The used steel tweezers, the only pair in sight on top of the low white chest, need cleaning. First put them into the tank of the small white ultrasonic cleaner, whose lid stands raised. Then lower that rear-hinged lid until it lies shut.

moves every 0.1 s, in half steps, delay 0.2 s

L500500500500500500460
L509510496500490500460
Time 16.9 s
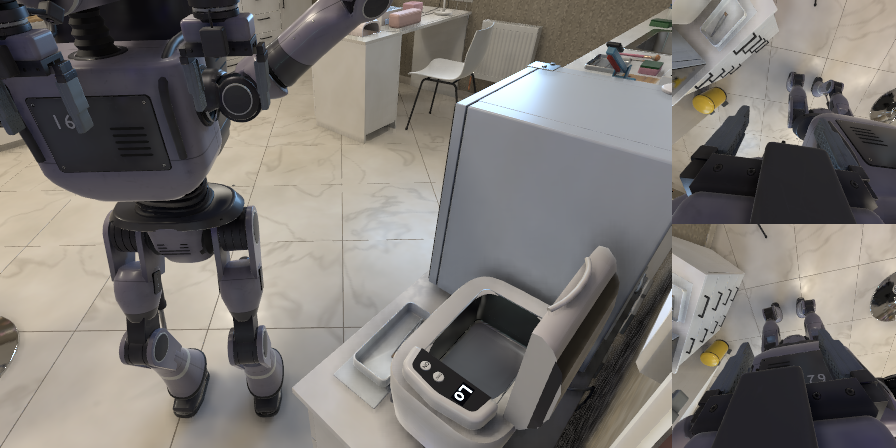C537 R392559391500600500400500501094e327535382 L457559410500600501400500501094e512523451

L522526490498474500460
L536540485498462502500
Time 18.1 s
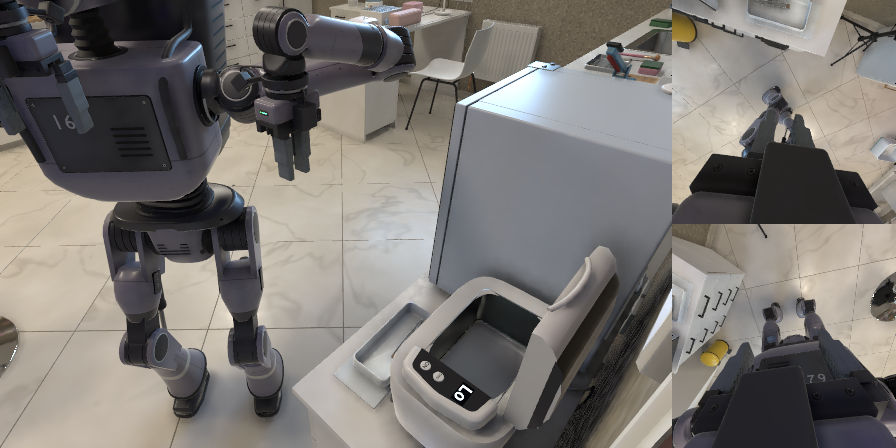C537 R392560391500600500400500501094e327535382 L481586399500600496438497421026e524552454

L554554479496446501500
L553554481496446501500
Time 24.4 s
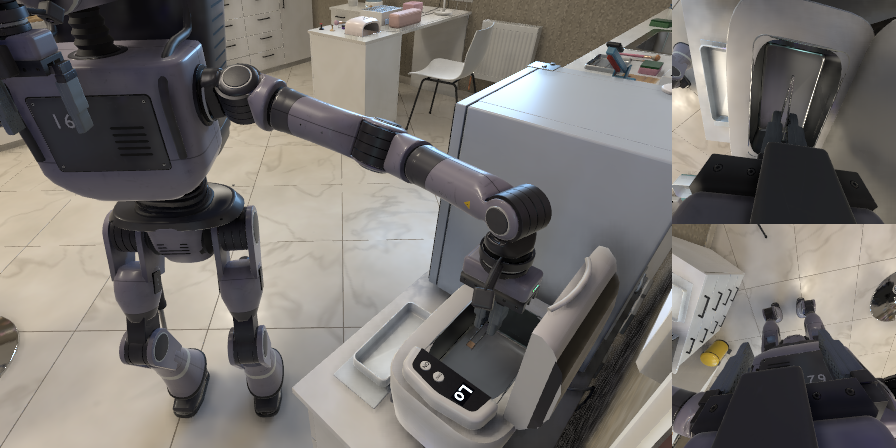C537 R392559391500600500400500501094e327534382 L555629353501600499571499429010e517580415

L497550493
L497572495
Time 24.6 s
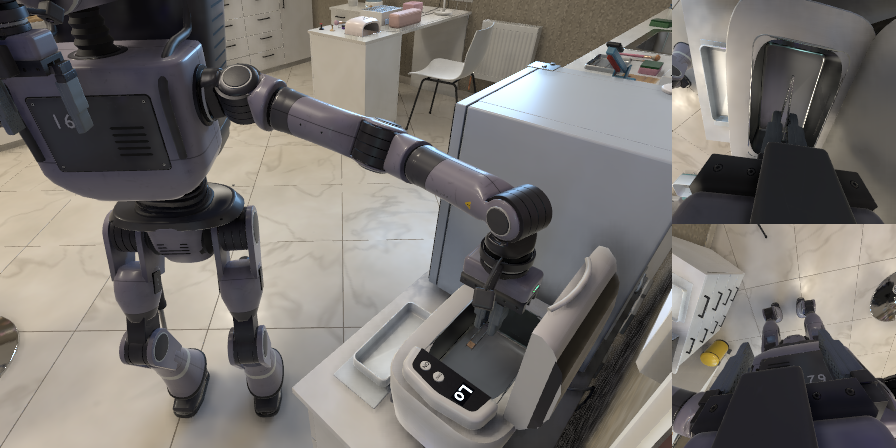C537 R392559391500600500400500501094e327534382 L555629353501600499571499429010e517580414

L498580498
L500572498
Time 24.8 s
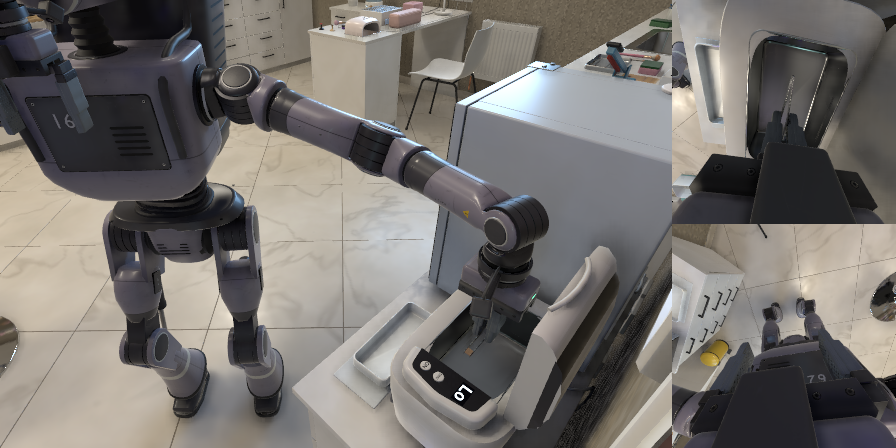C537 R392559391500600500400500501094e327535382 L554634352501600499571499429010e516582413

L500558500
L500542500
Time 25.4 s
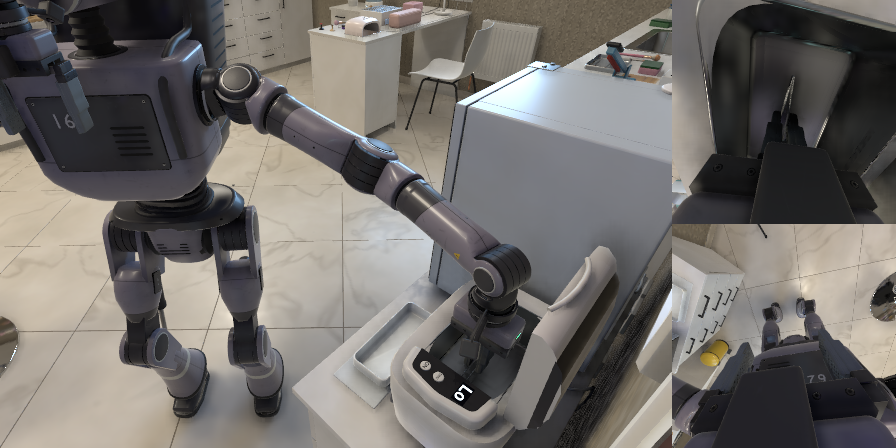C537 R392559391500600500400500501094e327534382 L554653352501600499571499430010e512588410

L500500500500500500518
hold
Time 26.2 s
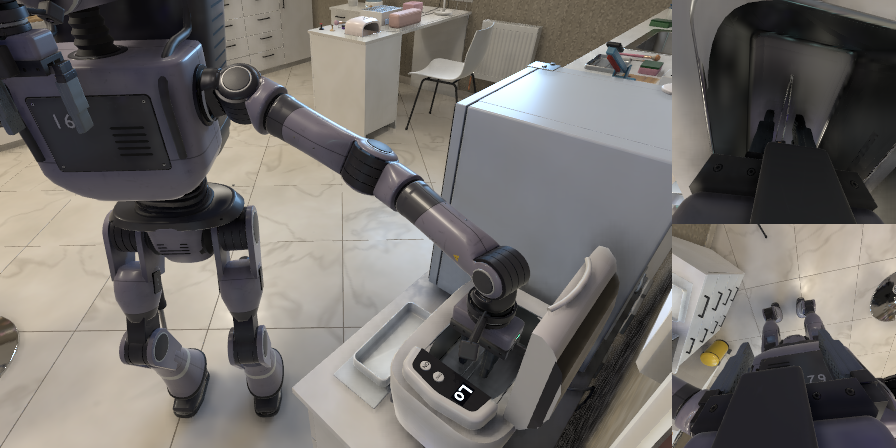C537 R392559391500600500400500501094e327535382 L554654352501600499571499429028e512589410

L500452498498498500500
L497424495497498497500
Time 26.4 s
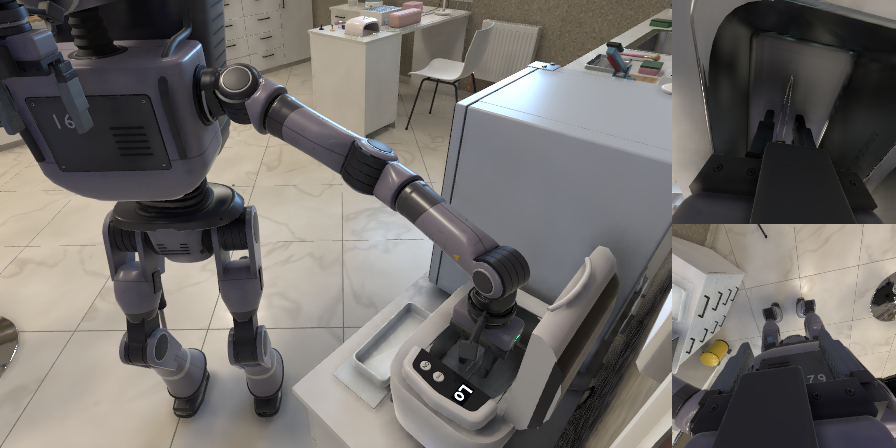C537 R392559391500600500400500501094e327535382 L554653352501600499571499429028e512589410

L493406494497500497500
L491402492495500495500
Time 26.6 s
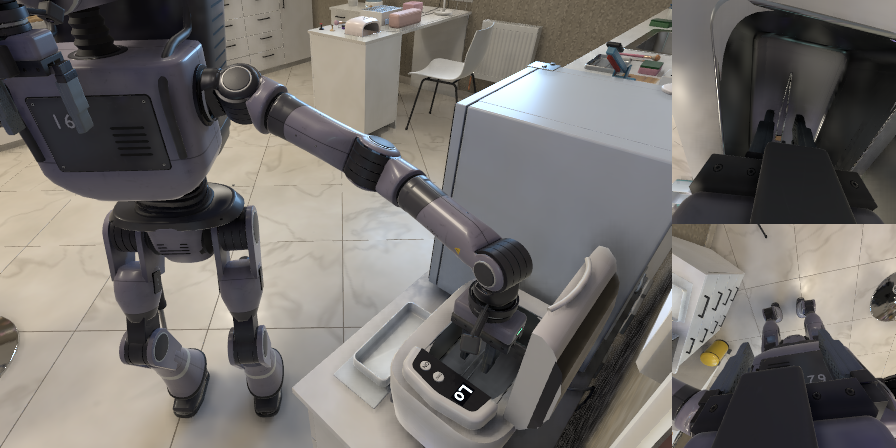C537 R392559391500600500400500501094e327535382 L554648351501600499571498430028e514587412

L490410490493500492500
L490430490495500495500
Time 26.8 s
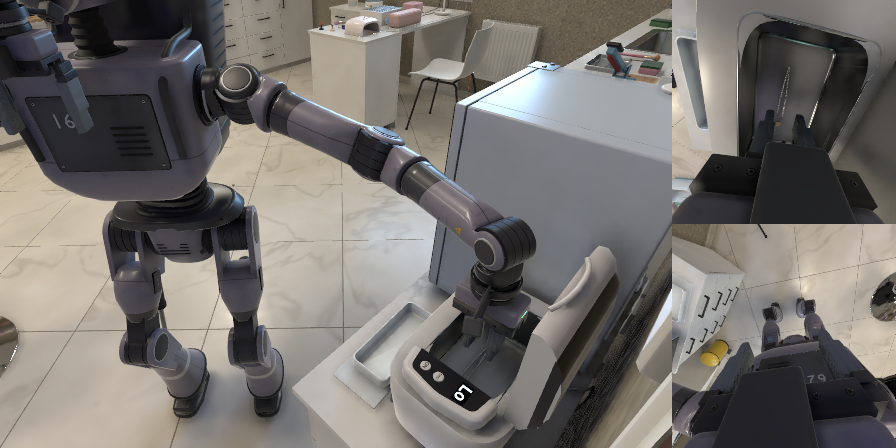C537 R392559391500600500400500501094e327535382 L554638351502600497571496430028e517584415

L493452492497500497500
L497476497
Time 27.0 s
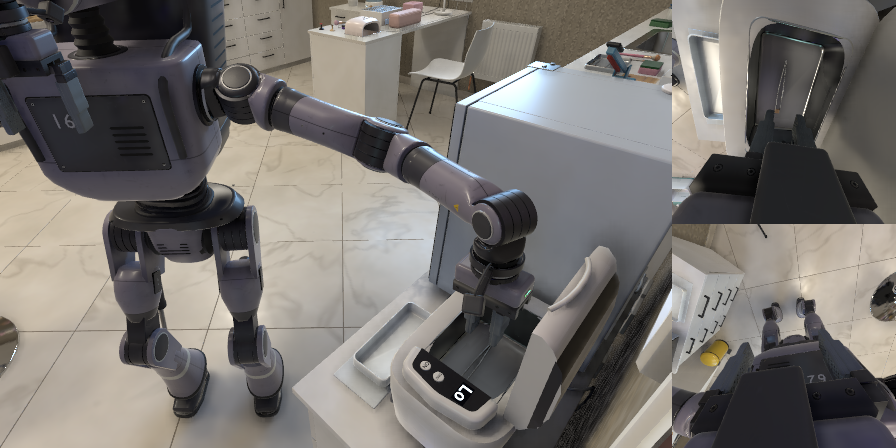C537 R392559391500600500400500501094e327535382 L552628350506600495571492430028e518581417

L498494500498500500500
hold
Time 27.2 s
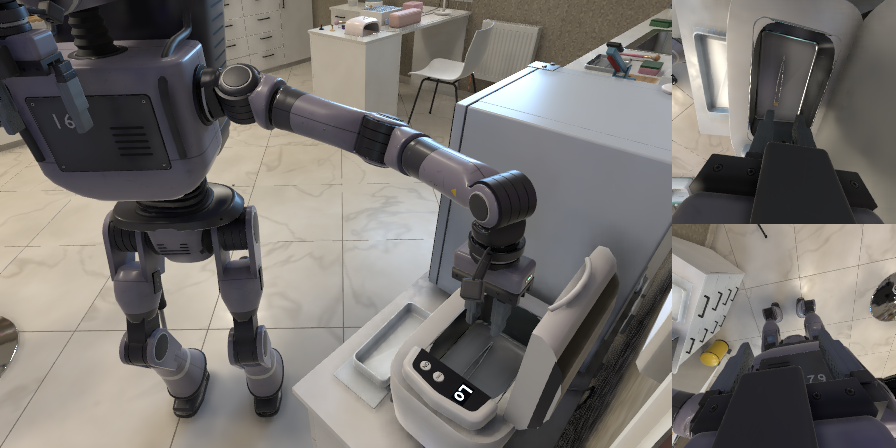C537 R392559391500600500400500501094e327535382 L552622349507600493571490430028e519579418

hold
L497476495497500495540
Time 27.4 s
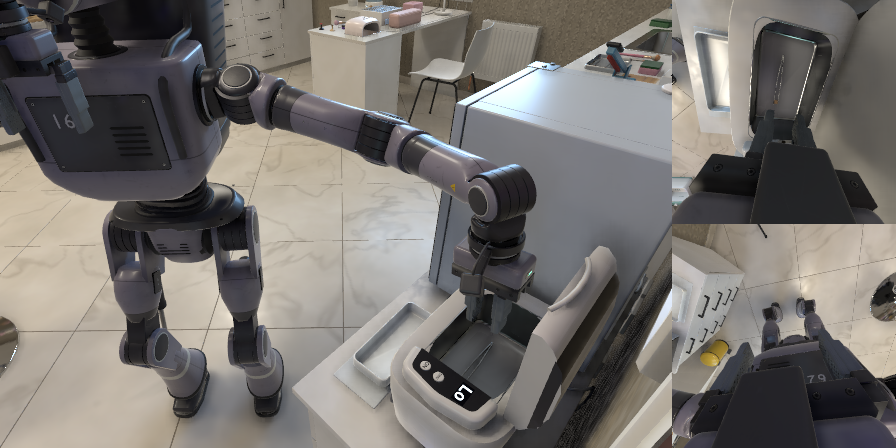C537 R392559391500600500400500501094e327535382 L551621349507599493571490430028e519579418

L491450492491500492540
L486426489486500487540
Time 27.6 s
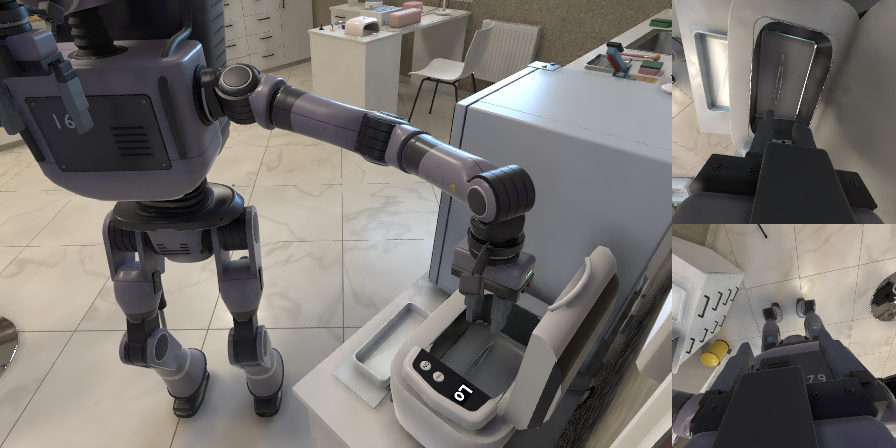C537 R392559391500600500400500501094e327535382 L551621349507599493571490430028e519579418

L485412485483500484540
L483402482481500484540
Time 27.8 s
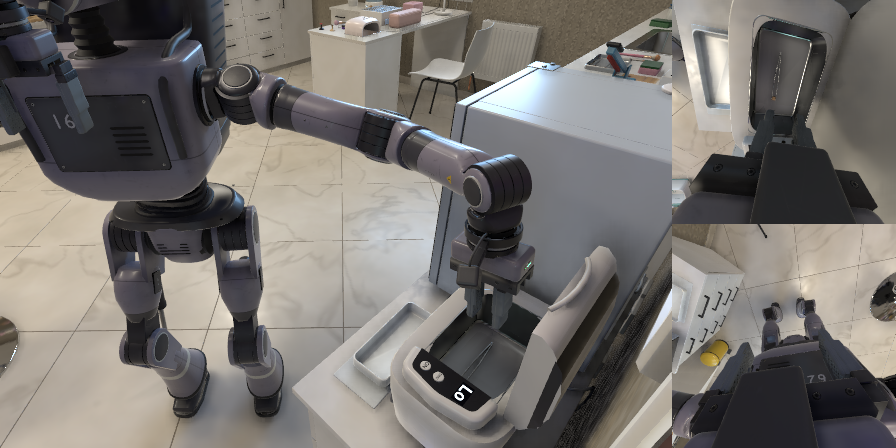C537 R392559391500600500400500501094e327534382 L551616348510599490570485431028e520577420

L485402483483502484519
L495406474483502484500
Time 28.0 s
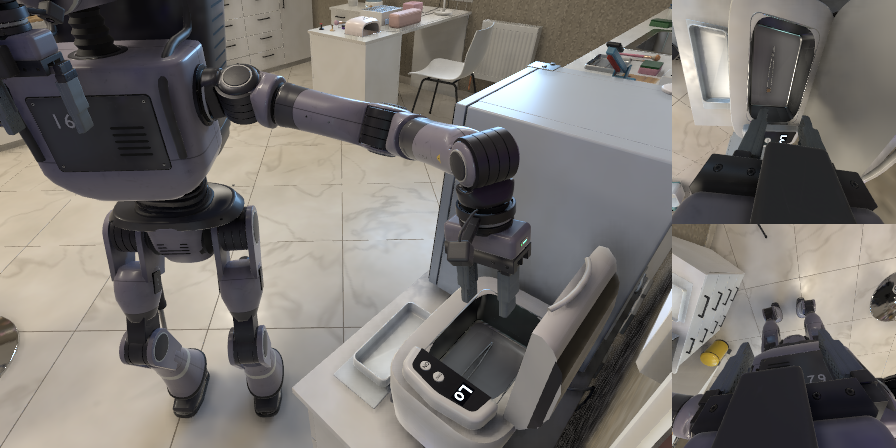C537 R392559391500600500400500501094e327534382 L549606346517597484569476432060e521575421

L508420463485500485500
L526460454
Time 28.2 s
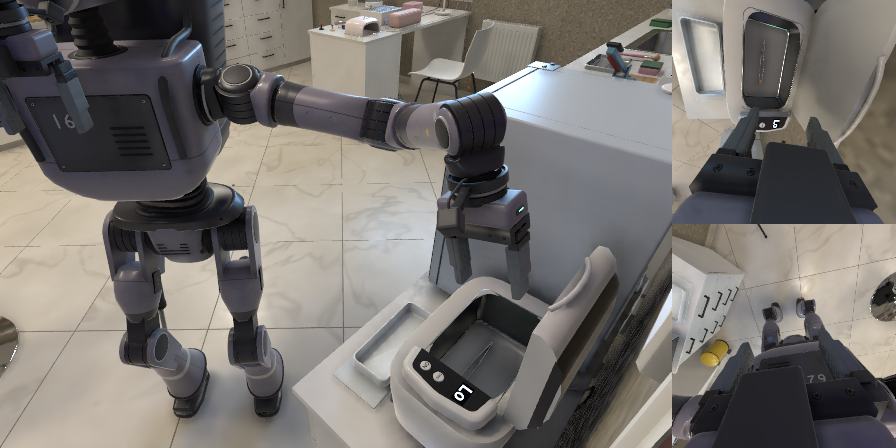C537 R392559391500600500400500501094e327535382 L547595345523595477567467433068e521573422

L541502449498500498500
L542534458
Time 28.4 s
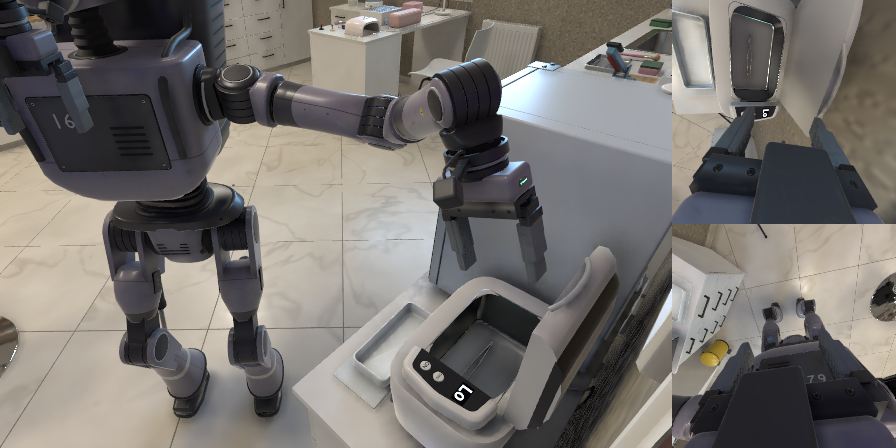C537 R392559391500600500400500501094e327534382 L548586341529591471565460436079e520571418

L531552470498500498500
L523558478
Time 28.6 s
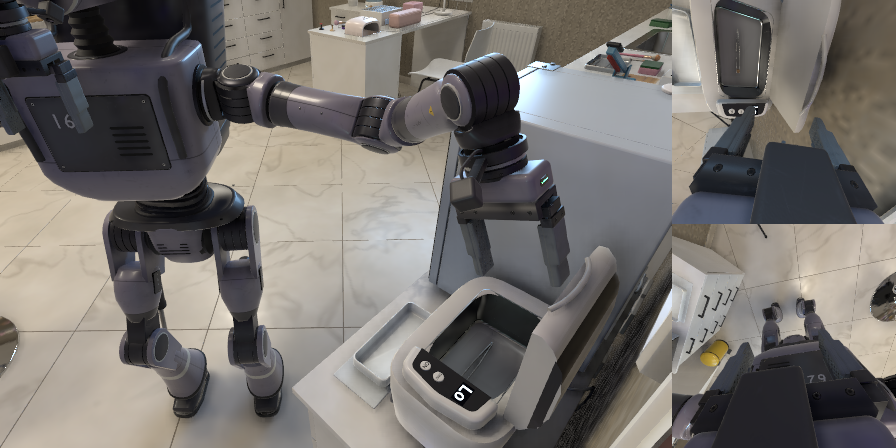C537 R392559391500600500400500501094e327534382 L553585335529591471565459436079e517570412

L520558482
L515550485
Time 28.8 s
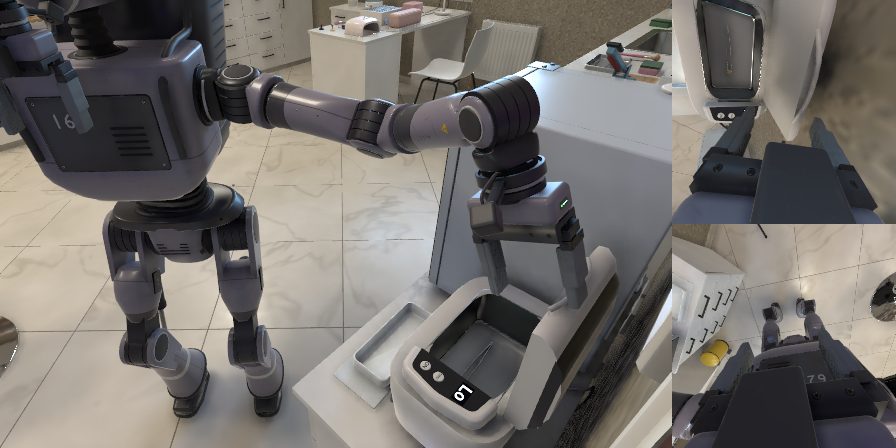C537 R392559391500600500400500501094e327534382 L556591332529591470565458436079e515571409

L511540488
L508530491
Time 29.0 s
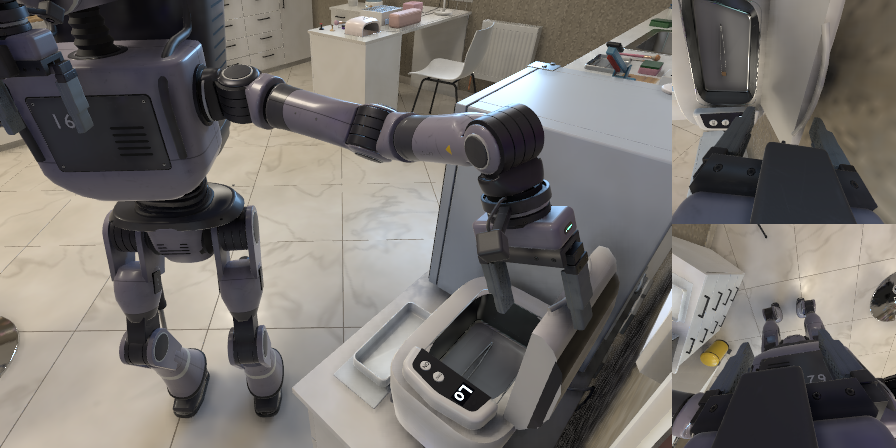C537 R392559391500600500400500501094e327534382 L558597330530591470565458436079e515572408

L505526497
L492514507
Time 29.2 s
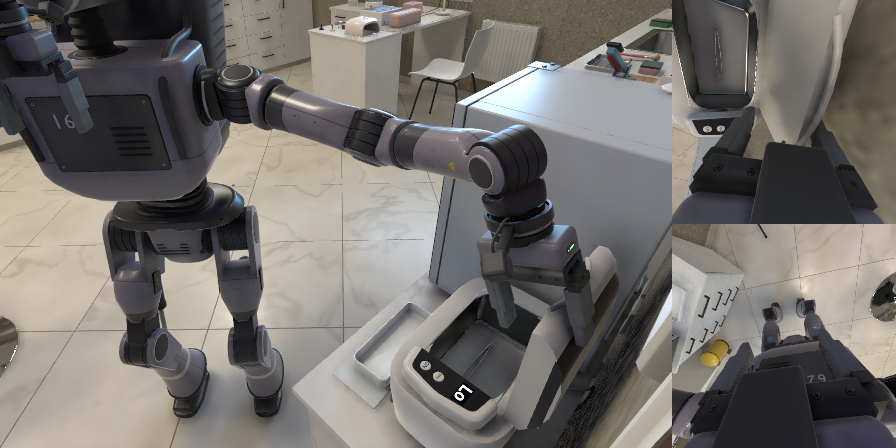C537 R392559391500600500400500501094e327534382 L560602328530591470565458436079e514573407

L482500519502500500500
L471496531
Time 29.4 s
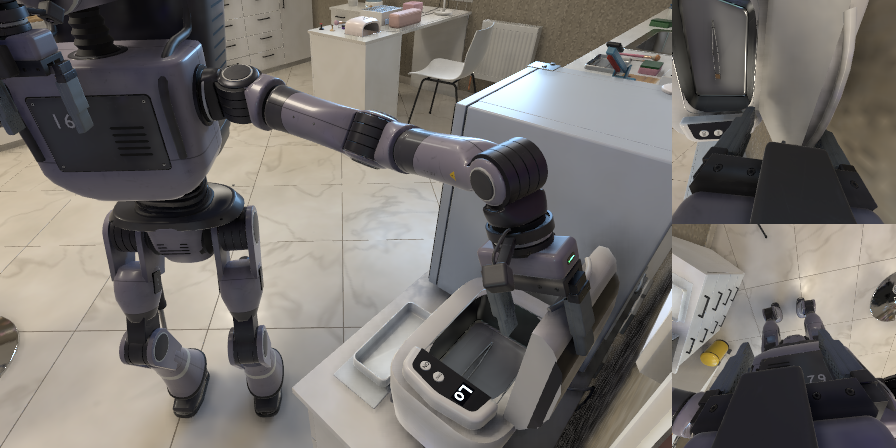C537 R392559391500600500400500501094e327534382 L560605328530591470565458436079e514574407

L463496539502500502500
L456500546503500505500
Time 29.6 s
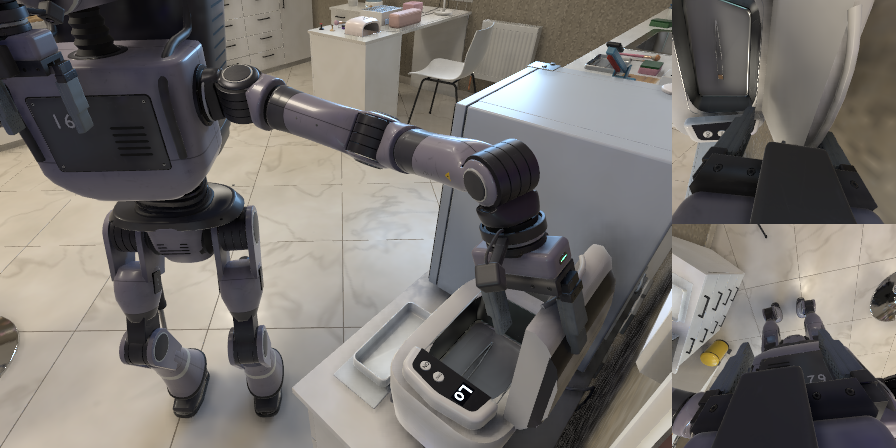C537 R392559391500600500400500501094e327535382 L558605330530591471564458436080e515575410

L450506551505500505500
L448516550505502505500
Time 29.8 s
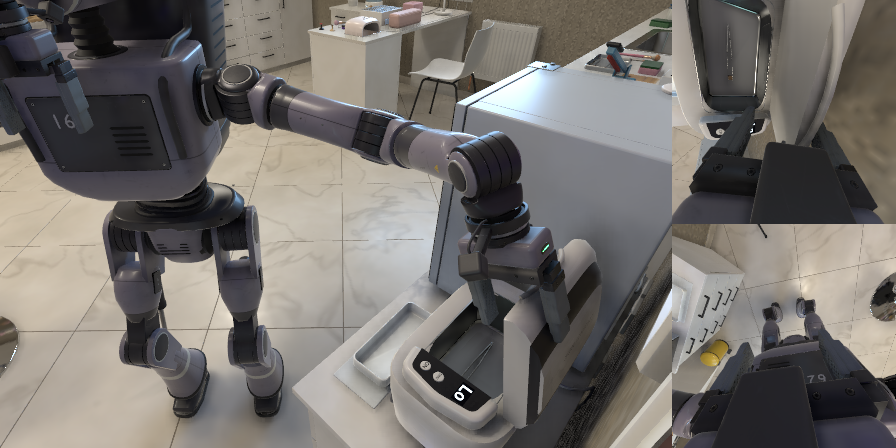C537 R392559391500600500400500501094e327535382 L554604334530591471565458436080e518576416

L449524548505502507500
L453534547505500507500
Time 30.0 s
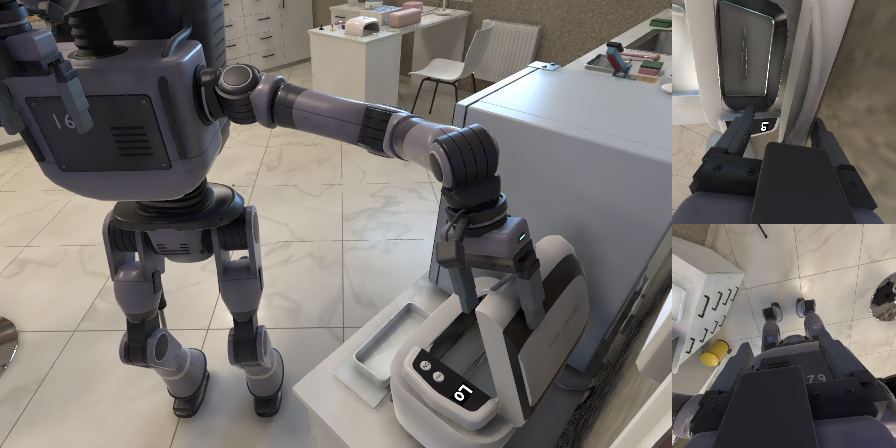C537 R392559391500600500400500501094e327535382 L549604339529592472565460436080e521576422

L457542546505500505500
L461548541505500505500
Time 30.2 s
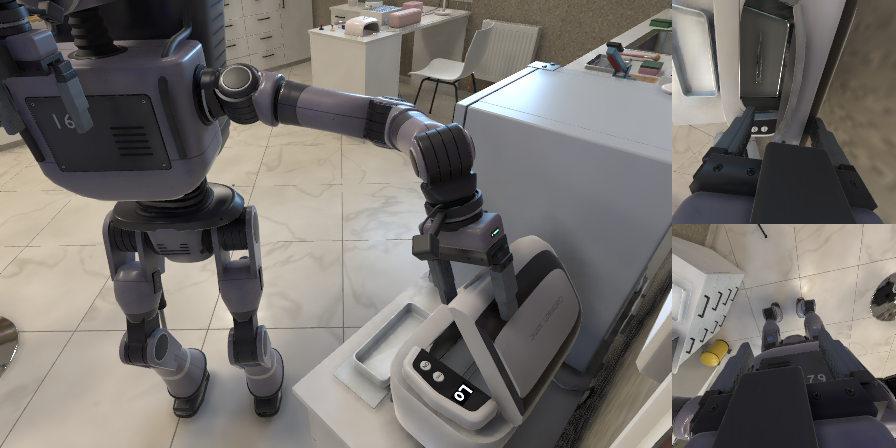C537 R392559391500600500400500501094e327535382 L543607345527593473565462434080e523575429

L466552536503500505500
L473552529503500505500
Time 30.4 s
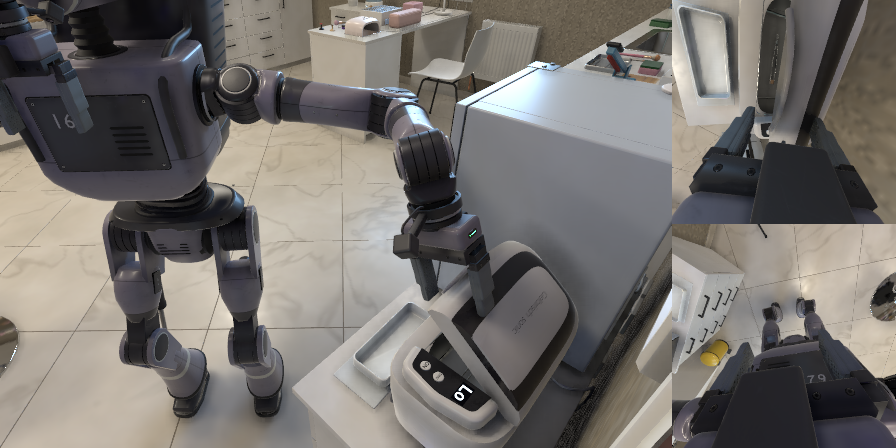C537 R392559391500600500400500501094e327535382 L538611350525593475566464434080e525572435

L479548522
L487538514503500503500
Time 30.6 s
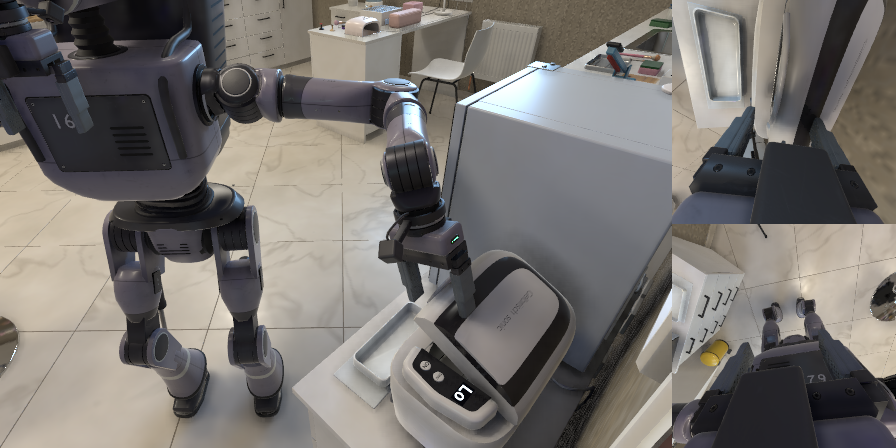C537 R392559391500600500400500501094e327535382 L534617354524594476567466434080e526570439

L492526507
L495520503
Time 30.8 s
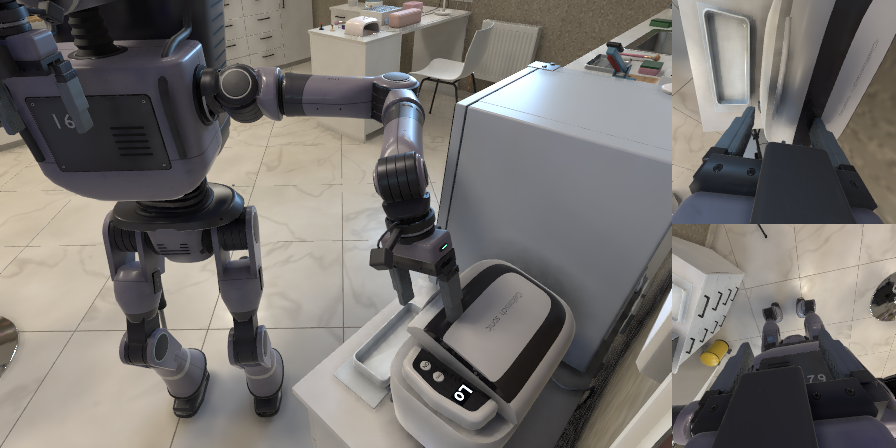C537 R392559391500600500400500501094e327535382 L532622356523594477567467434080e526569441

L498518502
L500510502
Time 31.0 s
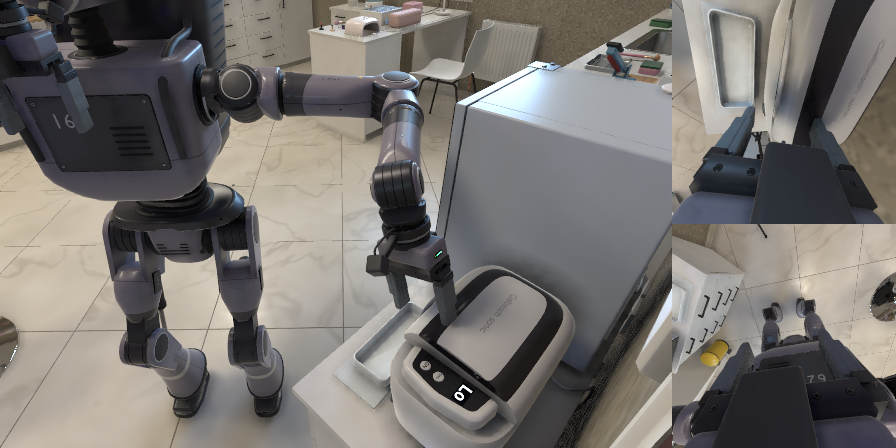C537 R392559391500600500400500501094e327535382 L531625357523595478567468433079e526569441

hold
hold
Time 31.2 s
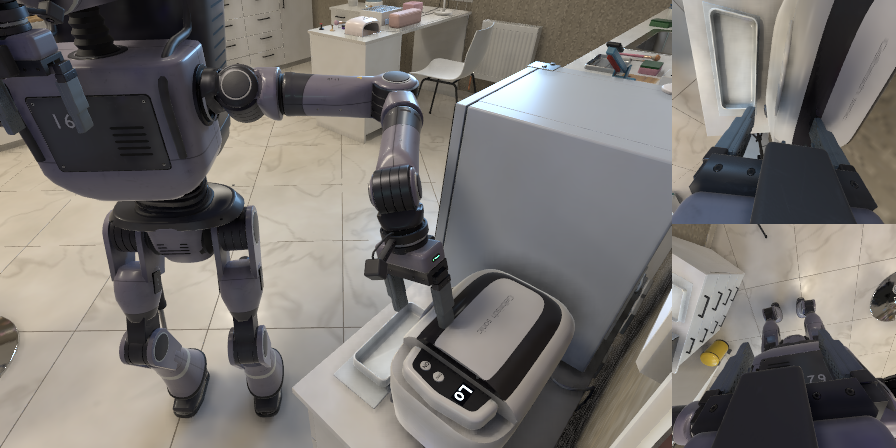C537 R392559391500600500400500501094e327534382 L530627357523595478567468433079e526569441

L497484503
L492464510
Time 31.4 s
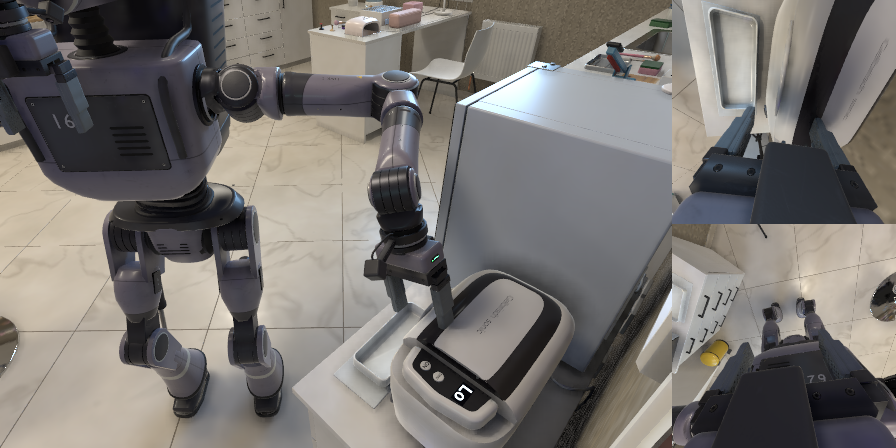C537 R392559391500600500400500501094e327534382 L530627358523595478567468433079e526569441

L482444519
L474434525
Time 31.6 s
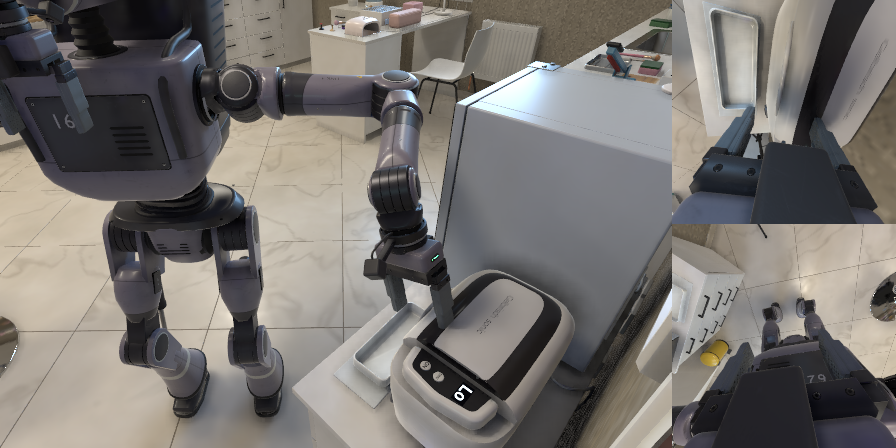C537 R392559391500600500400500501094e327535382 L530626358523595478567468433079e526568442

L469436532
L466446536502500502500
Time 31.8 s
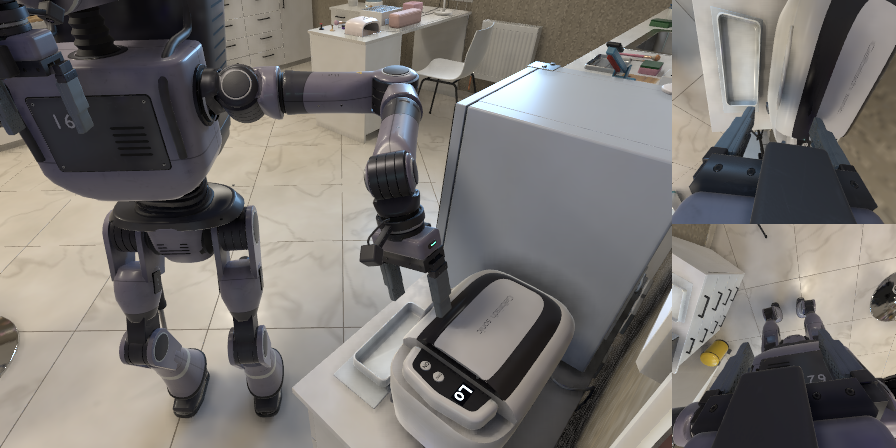C537 R392559391500600500400500501094e327535382 L528620360523595478567468433079e526566443

L471460531
L479472520
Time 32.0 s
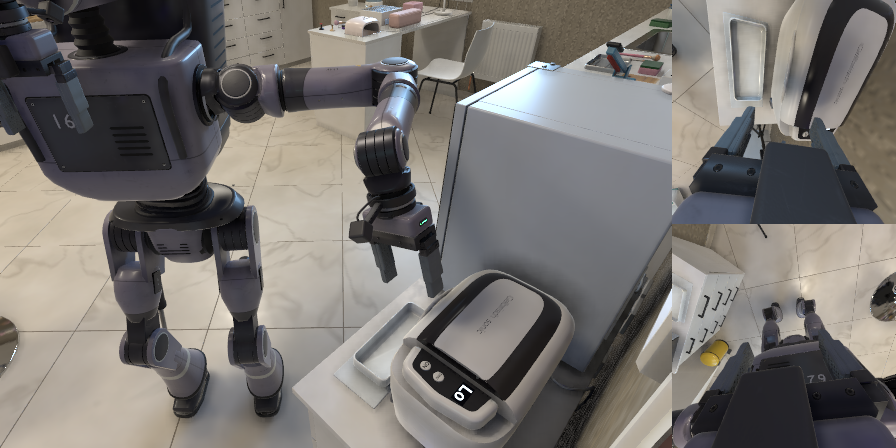C537 R392559391500600500400500501094e327535382 L525613363523595478567468433079e526562446

L490486510
L497496503
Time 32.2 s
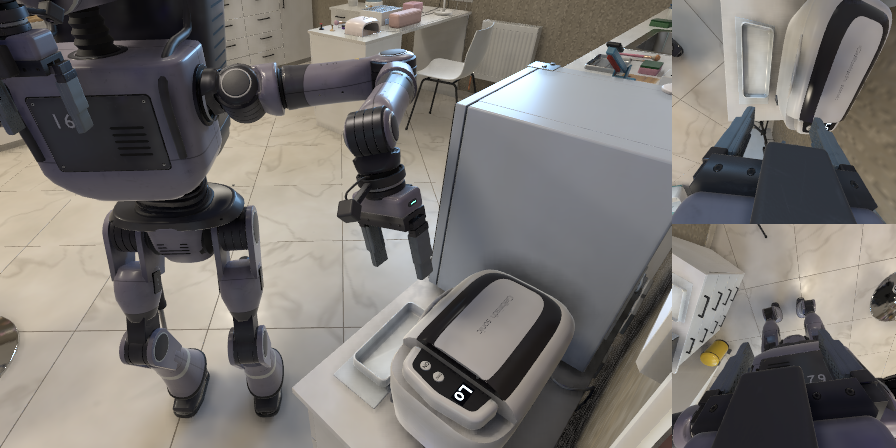C537 R392559391500600500400500501094e327535382 L521608367522595478567469433079e526560449

hold
hold
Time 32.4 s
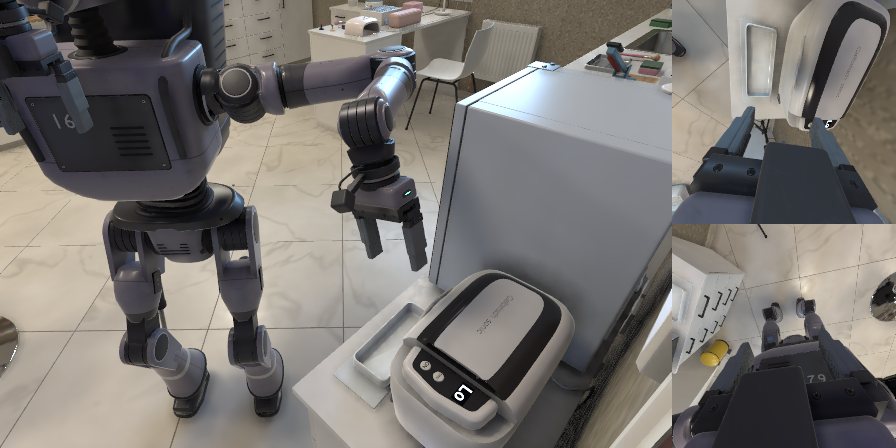C537 R392559391500600500400500501094e327535382 L520606368522595478567469433079e526559450

hold
hold
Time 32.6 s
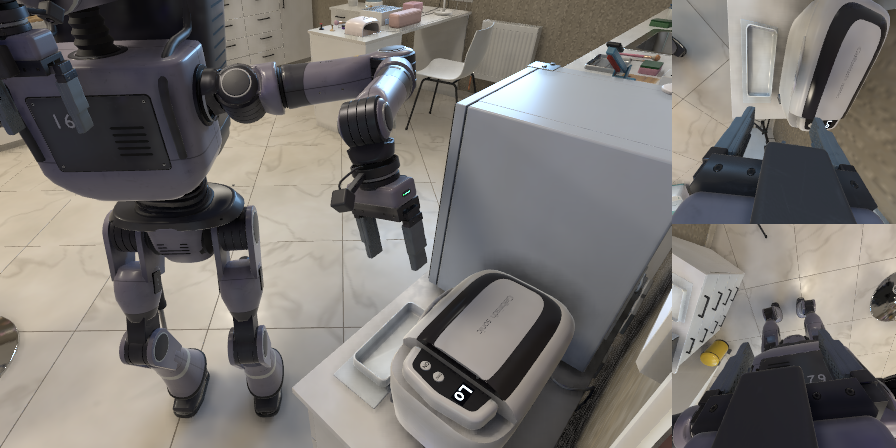C537 R392559391500600500400500501094e327535382 L520606368522595478567469433079e526559450

hold
hold
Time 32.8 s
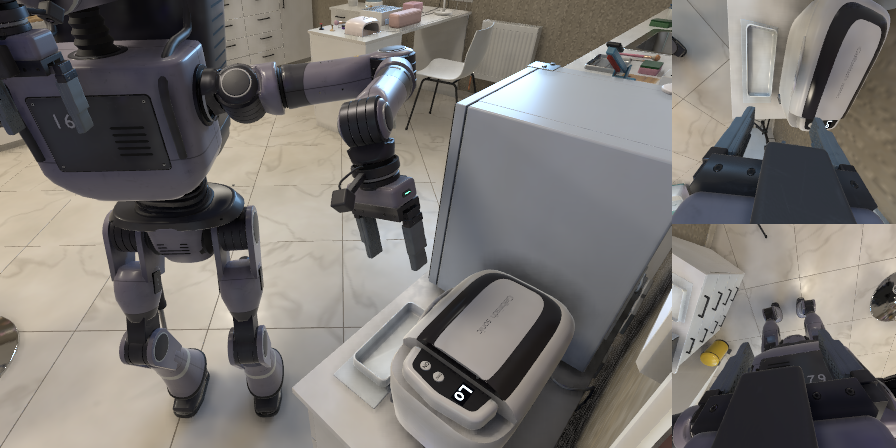C537 R392559391500600500400500501094e327535382 L520606368522595478567469433079e526559450

hold
hold
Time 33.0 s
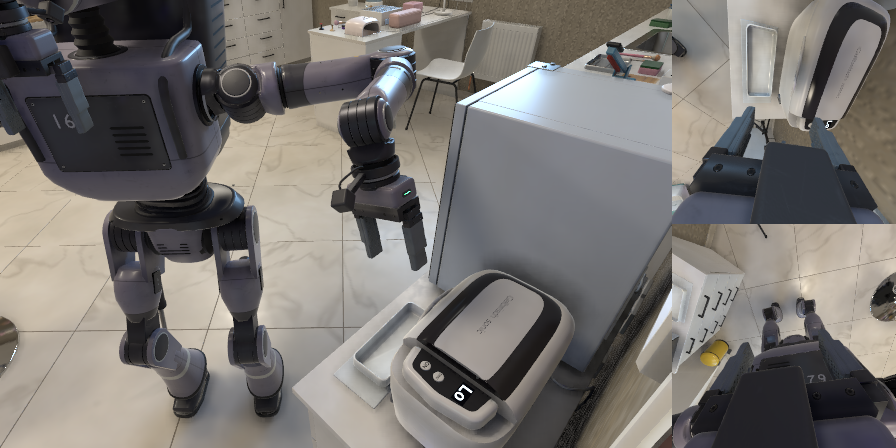C537 R392559391500600500400500501094e327535382 L520606368522595478567469433079e526559450

hold
hold
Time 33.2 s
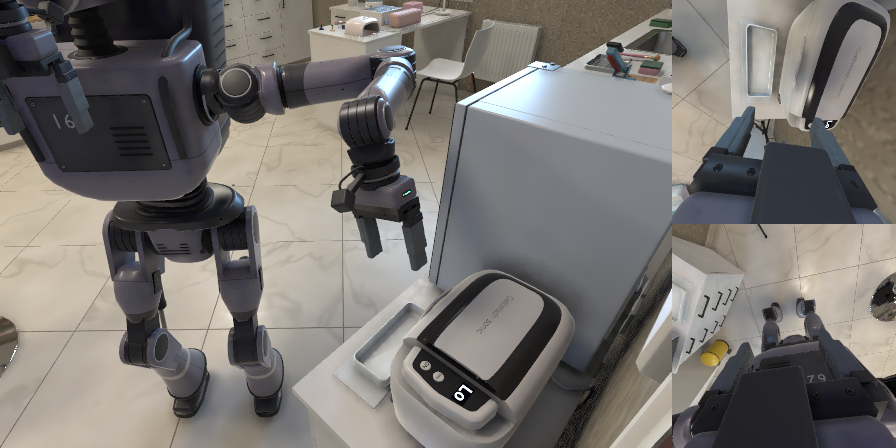C537 R392559391500600500400500501094e327535382 L520606368522595478567469433079e526559450

done
